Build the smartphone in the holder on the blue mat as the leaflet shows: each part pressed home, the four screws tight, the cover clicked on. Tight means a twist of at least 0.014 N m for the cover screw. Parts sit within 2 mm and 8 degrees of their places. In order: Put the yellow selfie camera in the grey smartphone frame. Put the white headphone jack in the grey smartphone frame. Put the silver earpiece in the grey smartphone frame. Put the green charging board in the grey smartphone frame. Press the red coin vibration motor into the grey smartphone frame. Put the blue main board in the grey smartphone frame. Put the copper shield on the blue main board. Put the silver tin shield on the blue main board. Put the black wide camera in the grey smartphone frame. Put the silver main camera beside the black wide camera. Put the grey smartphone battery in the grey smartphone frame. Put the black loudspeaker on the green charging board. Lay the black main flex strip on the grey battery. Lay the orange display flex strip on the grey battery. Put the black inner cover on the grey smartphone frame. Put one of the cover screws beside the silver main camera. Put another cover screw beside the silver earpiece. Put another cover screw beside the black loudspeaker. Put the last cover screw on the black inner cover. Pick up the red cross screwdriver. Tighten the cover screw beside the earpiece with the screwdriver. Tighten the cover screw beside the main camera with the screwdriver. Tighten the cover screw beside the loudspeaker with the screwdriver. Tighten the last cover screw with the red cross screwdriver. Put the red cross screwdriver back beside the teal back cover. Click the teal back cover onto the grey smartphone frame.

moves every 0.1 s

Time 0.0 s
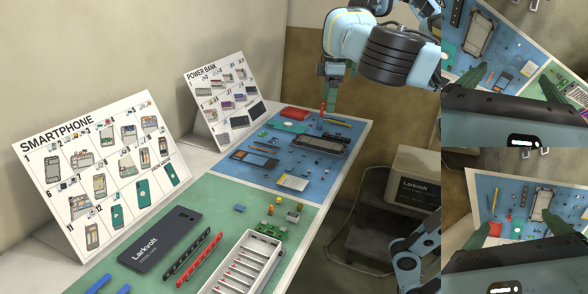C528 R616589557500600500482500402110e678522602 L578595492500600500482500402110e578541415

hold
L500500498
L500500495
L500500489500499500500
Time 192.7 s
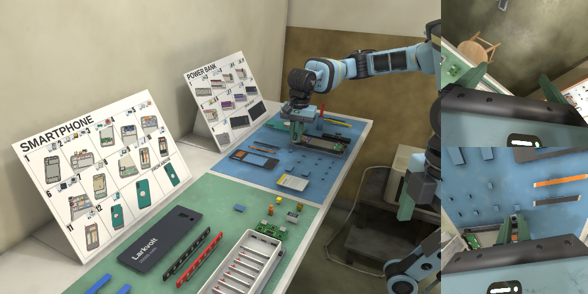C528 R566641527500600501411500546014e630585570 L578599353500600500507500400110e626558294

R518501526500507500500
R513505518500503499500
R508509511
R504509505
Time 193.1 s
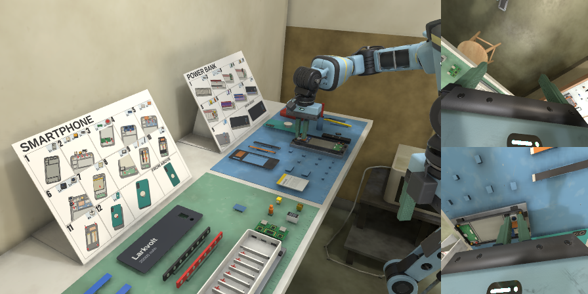C528 R572643535501600500414501552014e638584574 L578599353500600500507500400110e626558294

R501507501500500500500
R500504500
hold
hold
R500500499
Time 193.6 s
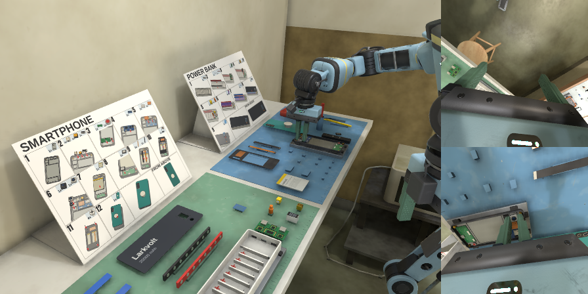C528 R573645535501600500414501552014e639584574 L578599353500600500507500400110e626558294

R500501499
hold
R500501499
hold
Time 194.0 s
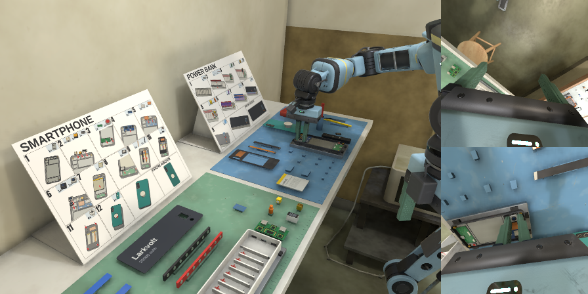C528 R573645535501600500414501552014e639584574 L578599353500600500507500400110e626558294

hold
hold
hold
hold
R499500501
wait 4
R501500500
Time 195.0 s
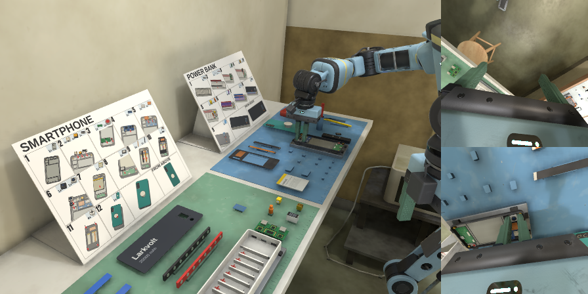C528 R573645535501600500414501552014e639584574 L578599353500600500507500400110e626558294

hold
hold
hold
R500500500500500500503
hold
